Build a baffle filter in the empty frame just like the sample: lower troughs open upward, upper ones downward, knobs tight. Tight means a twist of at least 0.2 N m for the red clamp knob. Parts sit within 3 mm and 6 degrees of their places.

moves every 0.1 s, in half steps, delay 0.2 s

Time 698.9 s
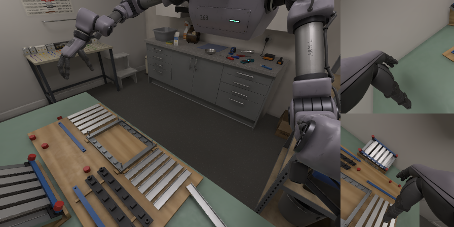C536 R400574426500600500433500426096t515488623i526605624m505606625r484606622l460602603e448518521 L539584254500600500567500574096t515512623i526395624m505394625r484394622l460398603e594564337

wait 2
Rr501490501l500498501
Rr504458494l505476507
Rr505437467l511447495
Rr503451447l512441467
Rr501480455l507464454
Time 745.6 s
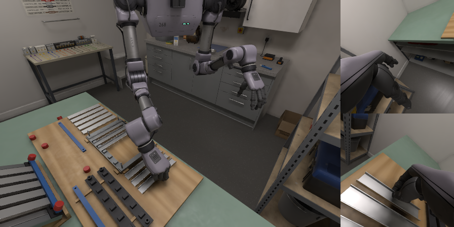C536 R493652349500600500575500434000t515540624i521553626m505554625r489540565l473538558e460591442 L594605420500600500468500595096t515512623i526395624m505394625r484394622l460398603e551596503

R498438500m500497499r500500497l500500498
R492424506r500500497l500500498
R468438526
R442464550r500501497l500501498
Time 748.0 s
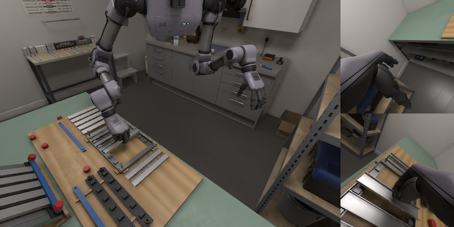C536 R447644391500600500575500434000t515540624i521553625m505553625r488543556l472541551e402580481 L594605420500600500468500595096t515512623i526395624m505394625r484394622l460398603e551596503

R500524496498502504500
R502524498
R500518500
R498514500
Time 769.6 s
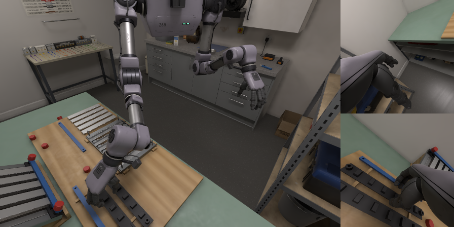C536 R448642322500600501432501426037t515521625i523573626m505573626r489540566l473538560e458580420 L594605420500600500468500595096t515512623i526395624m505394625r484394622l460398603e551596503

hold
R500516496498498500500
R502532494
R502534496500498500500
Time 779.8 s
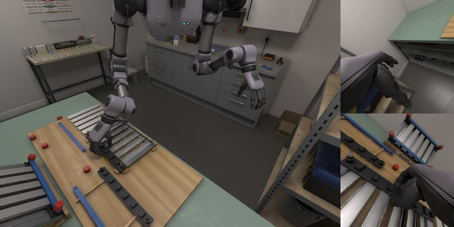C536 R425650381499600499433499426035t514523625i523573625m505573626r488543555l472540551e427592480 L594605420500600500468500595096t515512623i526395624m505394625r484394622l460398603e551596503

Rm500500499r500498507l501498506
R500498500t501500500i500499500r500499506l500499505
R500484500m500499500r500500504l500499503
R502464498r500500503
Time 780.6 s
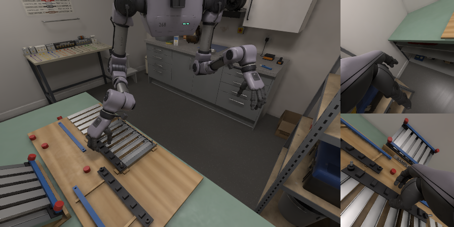C536 R427639378499600499433499426040t515519625i523574625m505574625r489541566l473538559e426592477 L594605420500600500468500595096t515512623i526395624m505394625r484394622l460398603e551596503

R555498416
R555500412
R553500414
R555500414500500498500
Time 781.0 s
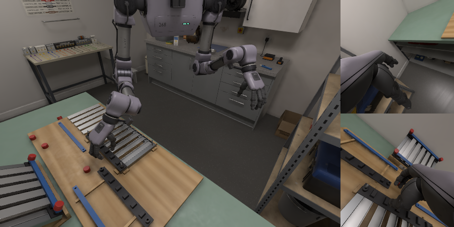C536 R438637361499600500433500426040t515519625i523574625m505574625r489541566l473538560e441595460 L594605420500600500468500595096t515512623i526395624m505394625r484394622l460398603e551596503

R553500416
R551500416
R549502424
R543506434
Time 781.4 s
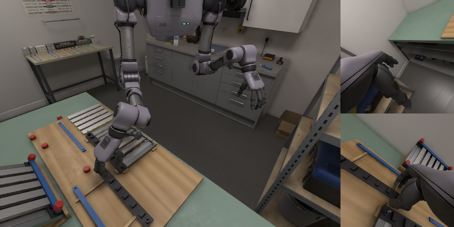C536 R449637342500600501433501426040t515519625i523574625m505574625r489541566l473538560e454591442 L594605420500600500468500595096t515512623i526395624m505394625r484394622l460398603e551596503

R526520460
R510530484
R502524496
R500510500
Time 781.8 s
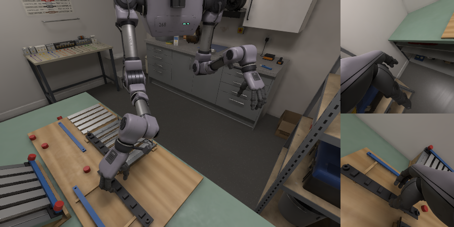C536 R456641332500600501433501426040t515519625i523574625m505574625r489541566l473538560e460586431 L594605420500600500468500595096t515512623i526395624m505394625r484394622l460398603e551596503

R500502500
hold
hold
R502516498i500501500m500501500
R502530496
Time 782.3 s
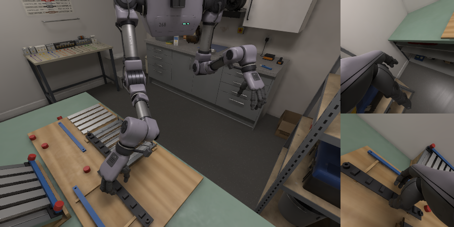C536 R456643332500600500433500426040t515519625i523574625m505574625r489541566l473538560e460586431 L594605420500600500468500595096t515512623i526395624m505394625r484394622l460398603e551596503

R502534496
R500530498
R500524500
R500518500
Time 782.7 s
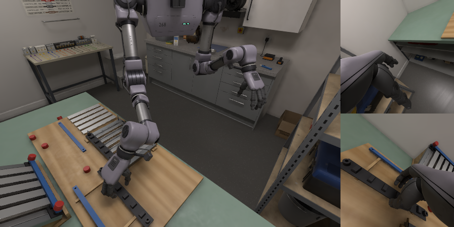C536 R456648332500600500433500426041t515519625i523575626m505575625r489541566l473538560e461585430 L594605420500600500468500595096t515512623i526395624m505394625r484394622l460398603e551596503

R500510500
R500504500
hold
hold
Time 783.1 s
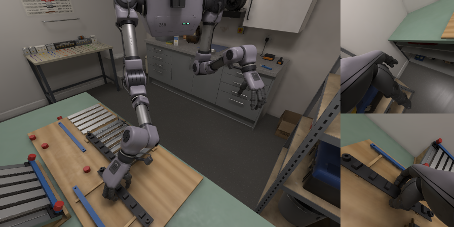C536 R456652332500600500433500426041t515519625i523575626m505575625r489541566l473538560e461585429 L594605420500600500468500595096t515512623i526395624m505394625r484394622l460398603e551596503

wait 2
Rt500504500i500496500m500496500
Rt500506500i499495500m500495500
Rt500506500i499495500m500495500
Rt500505500i499494500m500495500
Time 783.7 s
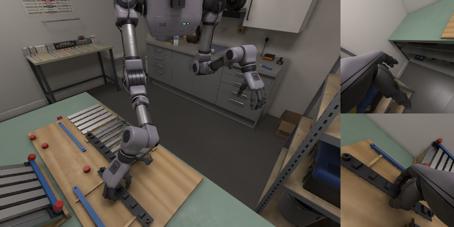C536 R456652332500600500433500426037t515521625i523573626m505573625r489541566l473538560e461585429 L594605420500600500468500595096t515512623i526395624m505394625r484394622l460398603e551596503

Rt500503499i500498499m500498499
Rt501511497i500495498m500495498r500500498l500500498
Rt501519495i499492498m500493497r500500497
Rt502521494i499490498m500491497r500500497l500500497
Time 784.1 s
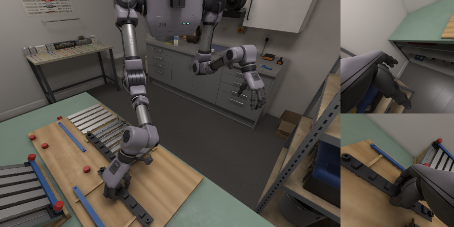C536 R456652332500600500433500426031t515523625i522569625m505570625r489541566l473538559e461585429 L594605420500600500468500595096t515512623i526395624m505394625r484394622l460398603e551596503

Rr500500497
Rm500490497r500500497l500500498
R500490500r500500497l500500498
R500472500r500501497l500500498
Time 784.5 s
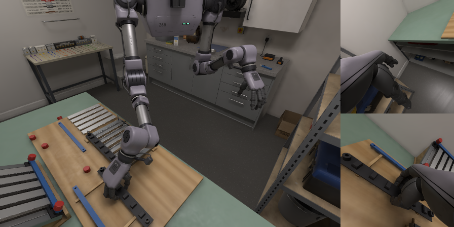C536 R456652332500600500433500426029t515526624i522569625m505570625r489541562l473538556e461585429 L594605420500600500468500595096t515512623i526395624m505394625r484394622l460398603e551596503

R500452500
R500434500r500501497l500501498
R506432516500492500500
R516448546500482500500
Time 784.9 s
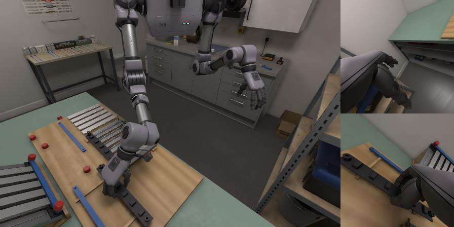C536 R456646332500600500433500426029t515526624i522569625m505569625r488541558l473538554e460586430 L594605420500600500468500595096t515512623i526395624m505394625r484394622l460398603e551596503

R525476570502476500500r500501499l500501498
R527492574502474500500
R524498566500476500500
R520500554500480500500
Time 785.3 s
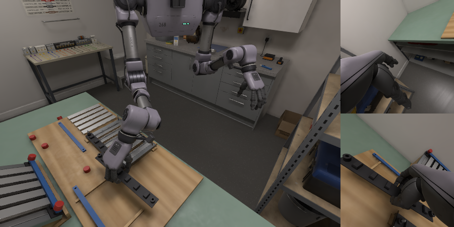C536 R460635342500600500444500417029t515526624i522569625m505569625r488542556l473539552e460592445 L594605420500600500468500595096t515512623i526395624m505394625r484394622l460398603e551596503

R512502534502488500500
R506500514
hold
hold
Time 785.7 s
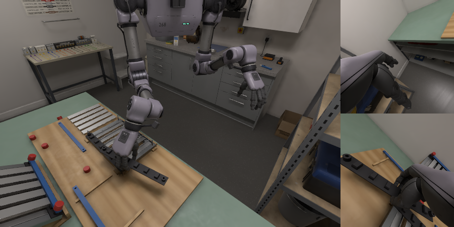C536 R464635352500600500455500411029t515526624i522569625m505569625r488543556l472539551e461594454 L594605420500600500468500595096t515512623i526395624m505394625r484394622l460398603e551596503

hold
B497502498
B490508491
B480516482
B469525473
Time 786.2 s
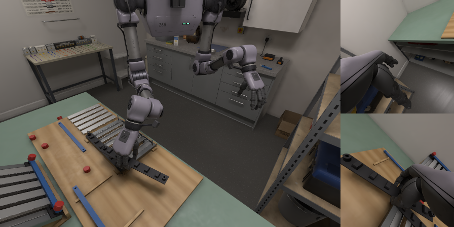C536 R463635352500600500454500411029t515526624i522569625m505569625r488543556l472539551e461594455 L594605420500600500469500595096t515512623i526395624m505394625r484394622l460398603e551596503

B461532466
B456537461
B454539459
B454540458
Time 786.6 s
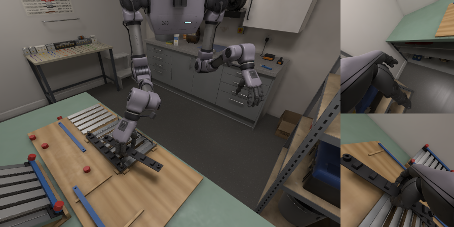C536 R458635374500600501447501415029t515526624i522569625m505569625r488543556l472539551e465594479 L594605430500600500477500597096t515512623i526395624m505394625r484394622l460398603e560596518

B456537460
B461533465
B470526472
B479518480
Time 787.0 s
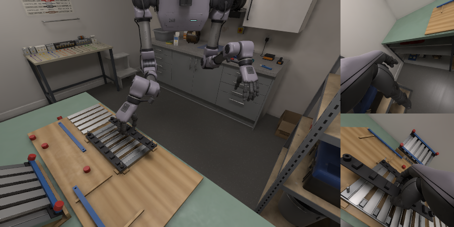C536 R453635404501600501437501423029t515526624i522569625m505569625r488543556l472539551e473594507 L596605443500600500489500599096t515512623i526395624m505394625r484394622l460398603e572596534

R498498496 B489509490
hold
hold
hold
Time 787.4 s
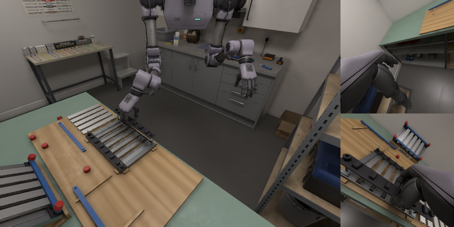C536 R453635417501600501433501426029t515526624i522569625m505569625r488543556l472539551e476594515 L597605448500600500494500600096t515512623i526395624m505394625r484394622l460398603e576596539

hold
hold
hold
R502506498
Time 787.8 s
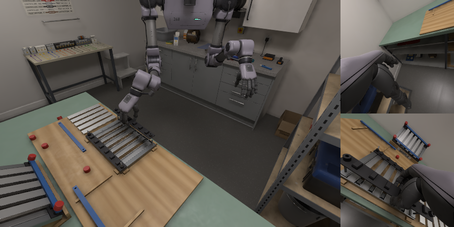C536 R452635416500600501433501426029t515526624i522569625m505569625r488543556l472539551e476594515 L596605447500600500494500600096t515512623i526395624m505394625r484394622l460398603e576596538

R502512498
R502510498
hold
hold
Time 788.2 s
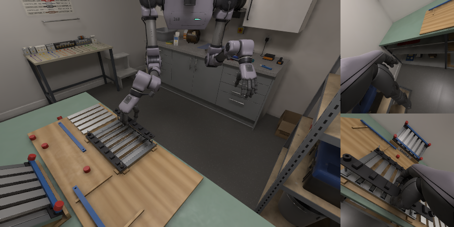C536 R452636415500600501433501426029t515526624i522569625m505569625r488543556l472539551e476594515 L596605447500600500494500600096t515512623i526395624m505394625r484394622l460398603e576596538

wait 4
R500500498
hold
hold
hold
R504506498500498504500
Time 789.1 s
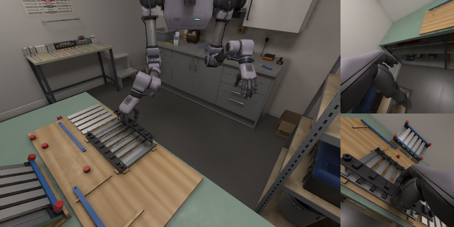C536 R453637415500600501433501426029t515526624i522569625m505569625r488543556l472539551e476594514 L596605447500600500494500600096t515512623i526395624m505394625r484394622l460398603e576596538

R506512494500496506500
R506512496500498504500
R502510498
R500506498
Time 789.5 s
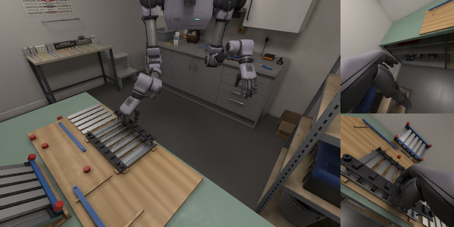C536 R453639414497600501434499425029t515526624i522569625m505569625r488543556l472539551e477594514 L596605447500600500494500600096t515512623i526395624m505394625r484394622l460398603e576596538

R500504498
hold
R502502502
R502502502
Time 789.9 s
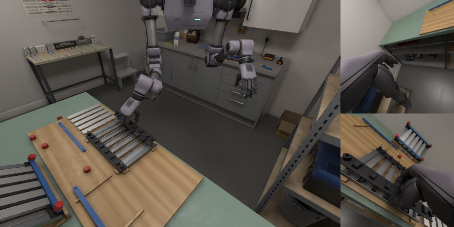C536 R453640414497600501434499425029t515526624i522569625m505569625r488543556l472539551e477594514 L596605447500600500494500600096t515512623i526395624m505394625r484394622l460398603e576596538

R500502502
R496502500
hold
R500502498
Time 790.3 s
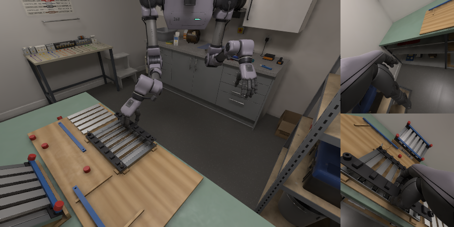C536 R453640414497600501434499425029t515526624i522569625m505569625r488543556l472539551e477594514 L596605447500600500494500600096t515512623i526395624m505394625r484394622l460398603e576596538

R502504500
hold
hold
hold
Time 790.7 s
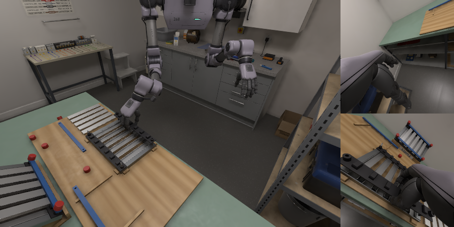C536 R453641414497600501434499425029t515526624i522569625m505569625r488543556l472539551e477594514 L596605447500600500494500600096t515512623i526395624m505394625r484394622l460398603e576596538

hold
R502504500
R502506500
R502506500
R500506498
R498506500
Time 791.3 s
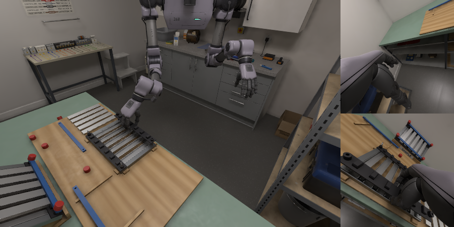C536 R453642414497600501434499425029t515526624i522569625m505569625r488543556l472539551e477594514 L596605447500600500494500600096t515512623i526395624m505394625r484394622l460398603e576596538

R498504500
R502502500500502500500
R502502500
R500502500500498500500
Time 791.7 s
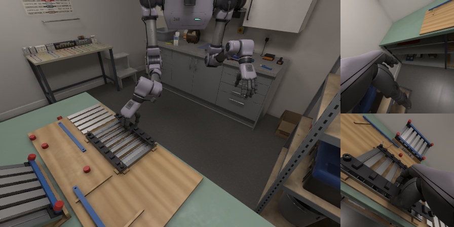C536 R453643414497600501433499425029t515526624i522569625m505569625r488543556l472539551e477594514 L596605447500600500494500600096t515512623i526395624m505394625r484394622l460398603e576596538

R498504500
R500504500498500498500
R500506500
R500504498498500498500
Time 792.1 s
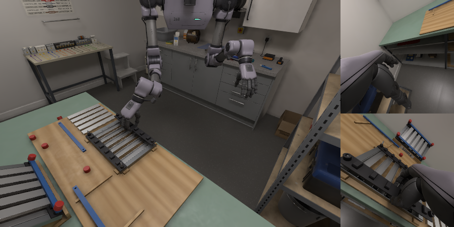C536 R453644414498600500434499425029t515526624i522569625m505569625r488543556l472539551e477594514 L596605447500600500494500600096t515512623i526395624m505394625r484394622l460398603e576596538

R500504500498500498500
R500502502498500498500
R500502502
R498502500498500498500
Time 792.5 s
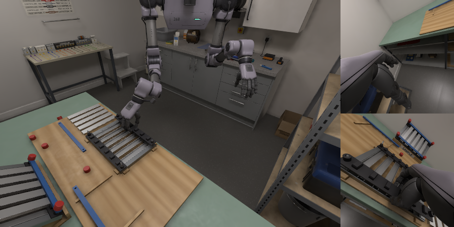C536 R453645415499600499434499425029t515526624i522569625m505569625r488543556l472539551e476594515 L596605447500600500494500600096t515512623i526395624m505394625r484394622l460398603e576596538

hold
R500502498
R502504498
R502506500t503519495i499489497m500490496l500501500
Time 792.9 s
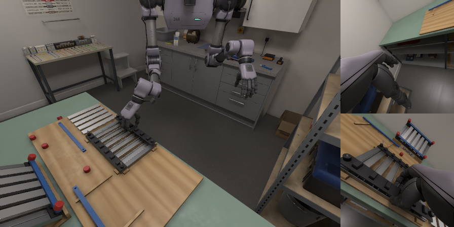C536 R453645415500600498434499425029t515526624i522569625m505569625r488543556l472539551e476594515 L596605447500600500494500600096t515512623i526395624m505394625r484394622l460398603e576596538

R500508500
R500510500
R500510500
R500510500
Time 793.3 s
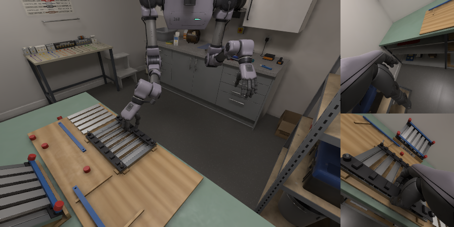C536 R453647414500600498434499425029t515525624i522569625m505569625r488543556l472540551e476594515 L596605447500600500494500600096t515512623i526395624m505394625r484394622l460398603e576596538

R500510500
R500510500
hold
R502502500
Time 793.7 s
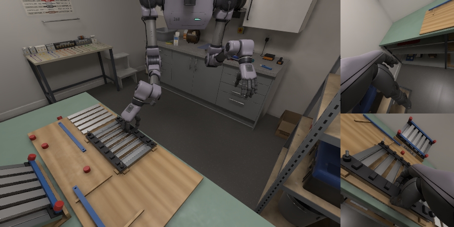C536 R453649415500600498434499425029t515525624i522569625m505569625r488543556l472540551e475594515 L596605447500600500494500600096t515512623i526395624m505394625r484394622l460398603e576596538

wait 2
Rt501510498i500495499m500495499
Rt500499500i500499500m500499500
Ri500501500m500501500
hold
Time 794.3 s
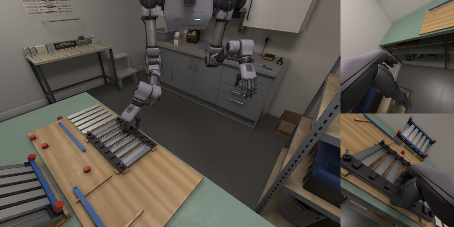C536 R453650415500600498434499425030t515525624i522569625m505569625r488543556l472540551e476594515 L596605447500600500494500600096t515512623i526395624m505394625r484394622l460398603e576596538

Rt501500500i500501500m500501500
R500500500t500499500i500501500
Rt500496500i500503500m500503500
Rt500497500i500504500m500504500
Ri500502500m500503500
Rm500500499
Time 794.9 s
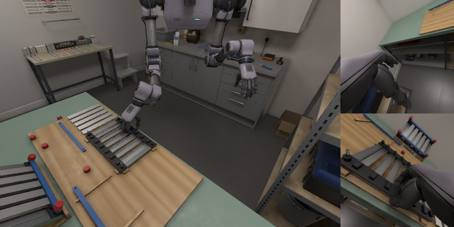C536 R453650415500600498434499425037t515521624i523573625m505573625r488543556l472540551e476594515 L596605447500600500494500600096t515512623i526395624m505394625r484394622l460398603e576596538

R500490500
R500470500m500499500
R494452500500498500500t500499500i500499500r500498504l500499503
R486442504500494500500r500497506l501498505
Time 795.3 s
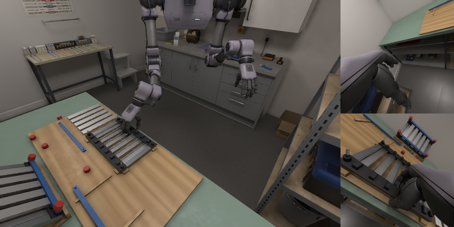C536 R453648415500600498434499425039t515520624i523574625m505574625r488543556l472540551e476594515 L596605447500600500494500600096t515512623i526395624m505394625r484394622l460398603e576596538

R476450506500486500500r500498508l501498506
R472476508502474500500
R468494510502466500500r500500504l500500503
R464498512500464500500l500500502
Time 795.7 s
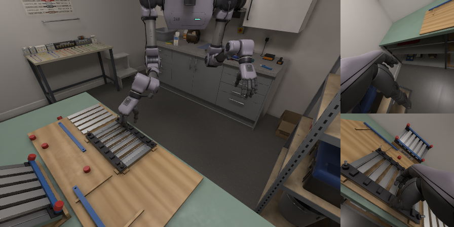C536 R450637415500600498440498420039t515519624i523573625m505573625r489540563l473538557e470595518 L596605447500600500494500600096t515512623i526395624m505394625r484394622l460398603e576596538

R460500514500462500500
R456500514500462500500
R456500512500462500500
R458500512500462500500
